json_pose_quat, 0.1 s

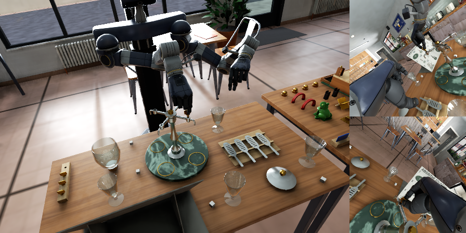R 658 32 286, 9 0 -100, 100 -3 9, 0, tips 17 41 124, 17 56 126, 7 45 63, -10 43 56, -22 42 51. L 578 271 281, 36 -36 -86, -61 61 -50, 48, tips 15 -4 124, 15 -89 125, 6 -43 74, -10 -40 66, -21 -39 59. Base. Camera 1288 -164 765, -78 18 -61, 30 95 -10
{"right": {"position": [0.658, 0.032, 0.286], "rotation": [0.031, 0.716, 0.696, 0.029], "gripper": 0.000, "thumb": [0.017, 0.041, 0.124], "index": [0.017, 0.056, 0.126], "middle": [0.007, 0.045, 0.063], "ring": [-0.010, 0.043, 0.056], "little": [-0.022, 0.042, 0.051]}, "left": {"position": [0.578, 0.271, 0.281], "rotation": [0.100, -0.372, 0.891, -0.241], "gripper": 0.048, "thumb": [0.015, -0.004, 0.124], "index": [0.015, -0.089, 0.125], "middle": [0.006, -0.043, 0.074], "ring": [-0.010, -0.040, 0.066], "little": [-0.021, -0.039, 0.059]}, "base": [0.000, 0.000, 0.000]}

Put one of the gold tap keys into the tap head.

{"right": {"position": [0.656, 0.032, 0.285], "thumb": [0.022, 0.062, 0.115], "index": [0.020, 0.035, 0.116], "middle": [0.007, 0.044, 0.063], "ring": [-0.010, 0.044, 0.056]}, "left": {"position": [0.578, 0.272, 0.281], "gripper": 0.047, "little": [-0.021, -0.039, 0.060]}}
